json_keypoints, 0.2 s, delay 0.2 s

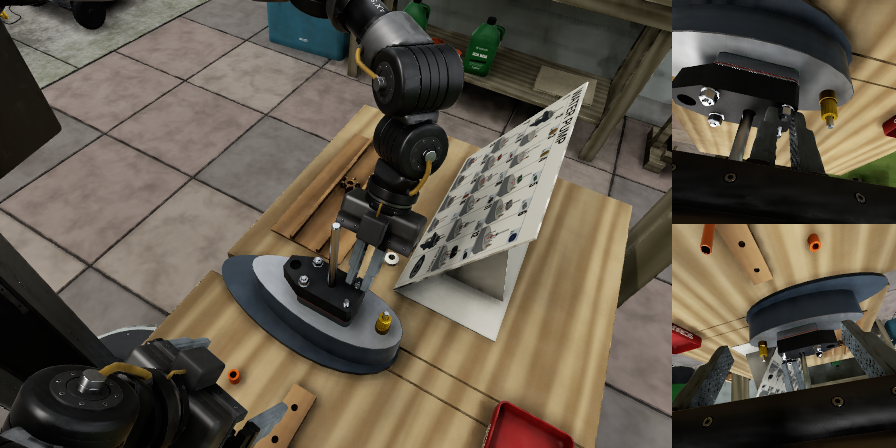R 466 -7 992, 17 56 -81, -96 29 0, 110. L 551 200 945, -8 -47 -88, 99 -17 0, 13. Base. Camera 602 -128 1468, -18 61 -77, 94 34 5
{"right": {"points": [444.8, -74.5, 1088.9, 527.7, -25.9, 992.1, 403.7, 12.0, 991.8]}, "left": {"points": [560.0, 255.6, 1050.4, 567.1, 196.7, 944.8, 534.3, 202.4, 944.7]}, "base": [0.0, 0.0, 0.000]}

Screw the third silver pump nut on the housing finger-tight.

{"right": {"points": [445.0, -74.6, 1088.8, 527.8, -26.1, 991.9, 403.9, 11.9, 991.7]}, "left": {"points": [560.8, 254.9, 1050.2, 560.5, 197.6, 944.3, 540.8, 201.2, 944.3]}}
